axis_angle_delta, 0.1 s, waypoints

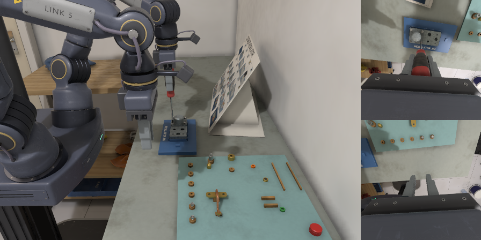R 406 -277 1047, 0 0 -100, 1 -100 0, 24. L 432 74 1033, 0 0 -100, 4 -100 0, 29. Base. Camera 498 -761 1350, -4 88 -47, 100 2 -4

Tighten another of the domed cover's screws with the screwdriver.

right position: 0.0 0.0 0.0; rotation: 0.05 0.74 -0.67 0.4
left position: 0.0 0.0 -0.2; rotation: 0.00 0.01 -1.00 17.9; gripper: 0.1
base: 0.0 0.0 0.0
